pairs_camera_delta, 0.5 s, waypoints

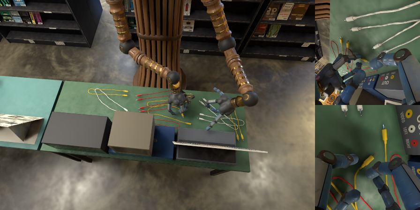R 157 45 1336, 21 76 62, -91 38 -15, 57, tips 0 -42 179, 7 0 160, -2 34 178, -34 0 132. L 345 23 1247, -54 19 82, 79 44 43, 18, tips 0 19 163, 145 0 157, 0 -19 163, -146 0 158. Base. Camera 2061, -3 -41 -91

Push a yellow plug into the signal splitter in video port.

R: position x=+0 y=-11 z=-23 rotation rx=-3.7 ry=-10.6 rz=-7.3 grip=+8 thumb thumb_x=+0 thumb_y=+0 thumb_z=+0 index index_x=+16 index_y=+0 index_z=+13 middle middle_x=+2 middle_y=+8 middle_z=+1 ring ring_x=+0 ring_y=+1 ring_z=+0 | L: position x=+0 y=+0 z=+0 thumb thumb_x=+0 thumb_y=+0 thumb_z=+0 index index_x=+0 index_y=+0 index_z=+1 middle middle_x=+0 middle_y=+0 middle_z=+0 ring ring_x=+0 ring_y=+0 ring_z=+0 | base forward=+0 left=+0 turn_left=+0.0
